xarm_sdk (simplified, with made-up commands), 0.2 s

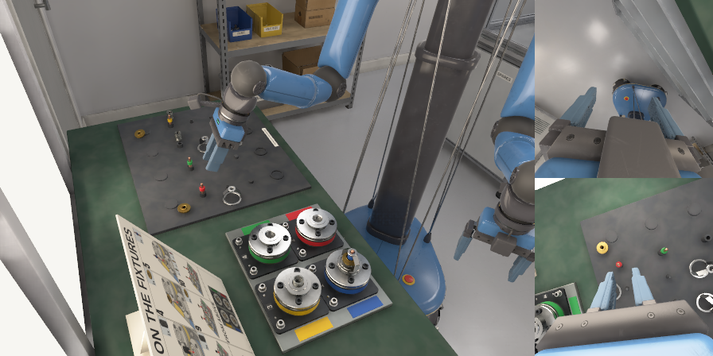R 552 -386 103, 31 -29 -91, -69 -73 0, 30. L 477 240 46, 0 0 -100, 0 -100 0, 94. Base. Camera 1133 81 704, -66 -36 -66, -49 87 2
right.set_servo_cartesian([552.4, -386.1, 103.4, -179.8, -24.9, -43.4])
right.set_gripper_position(272)
left.set_servo_cartesian([476.5, 240.3, 46.4, 180.0, 0.0, 0.0])
left.set_gripper_position(850)
base.move(0.0, 0.0, 0.0)

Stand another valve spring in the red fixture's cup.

right.set_servo_cartesian([521.9, -441.3, 101.1, -179.8, -24.9, -48.4])
left.set_servo_cartesian([476.7, 240.5, 46.3, 180.0, 0.0, 0.0])
